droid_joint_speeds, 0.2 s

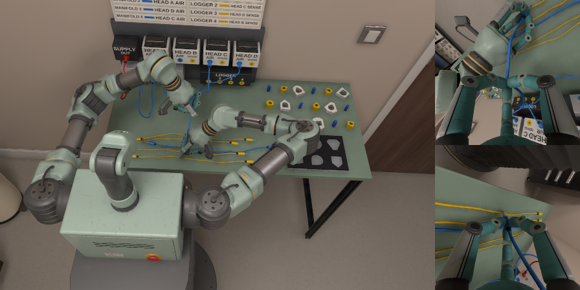R joints 92 53 -106 124 121 -56 -6, 375 -110 913, -12 57 -81, 19 81 55, 8, tips 0 -12 146, 10 5 146, -12 6 146. L joints 83 1 -59 94 -136 119 134, 442 -143 1070, 0 -42 -91, 9 90 -42, 0, tips 0 8 133, 6 -5 132, -7 -5 132. Torso joints 346. Base. Camera -302 -198 2035, 53 -3 -85, 2 -100 5

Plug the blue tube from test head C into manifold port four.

[0.10, 0.01, 0.00, 0.02, -0.04, -0.11, 0.01, 1.00, 0.000, 0.000, 0.000, 0.000, 0.000, 0.000, 0.000, 0.000, 0.000, 0.01, 0.07, 0.00, 0.04, 0.03, 0.00, -0.08, 0.96, 0.000, 0.000, 0.000, 0.000, 0.000, 0.000, 0.000, 0.000, 0.000, 0.000, 0.000, 0.000, 0.00]
